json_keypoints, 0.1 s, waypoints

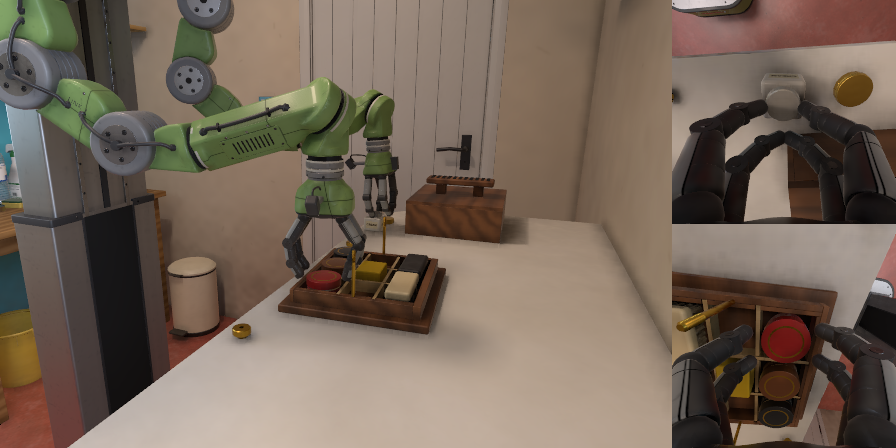R 479 -72 63, 0 0 -100, -98 -20 0, 62, tips 19 -39 147, 18 39 147, -18 38 146, -18 -39 147. L 444 384 55, 10 -1 -99, 9 100 0, 28, tips 18 21 147, 18 -24 146, -18 -4 146, -18 6 146. Base. Camera 763 -740 333, -36 90 -26, 93 37 0
{"right": {"points": [478.8, -72.3, 183.2, 518.6, -64.2, 63.1, 438.6, -80.2, 63.3], "thumb": [18.5, -38.7, 146.8], "index": [18.4, 38.8, 146.9], "middle": [-18.4, 38.5, 146.4], "ring": [-18.4, -38.8, 146.7]}, "left": {"points": [431.5, 385.2, 174.5, 446.2, 407.7, 55.1, 441.6, 359.4, 55.3], "thumb": [18.2, 20.7, 146.7], "index": [18.4, -23.8, 146.5], "middle": [-18.4, -4.3, 146.0], "ring": [-18.4, 6.5, 146.1]}, "base": [0.0, 0.0, 0.000]}

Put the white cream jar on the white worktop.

{"right": {"points": [479.3, -72.2, 183.0, 519.1, -64.1, 62.9, 438.9, -80.1, 63.1], "thumb": [18.5, -38.8, 146.8], "index": [18.4, 39.1, 146.9], "ring": [-18.4, -39.4, 146.7]}, "left": {"points": [431.6, 385.2, 172.6, 445.5, 400.3, 53.1, 442.3, 366.8, 53.3], "thumb": [18.2, 8.9, 142.8], "index": [18.4, -5.8, 141.0], "middle": [-18.4, 11.7, 137.8], "ring": [-18.4, -8.9, 138.7]}, "base": [0.2, -0.1, 0.000]}
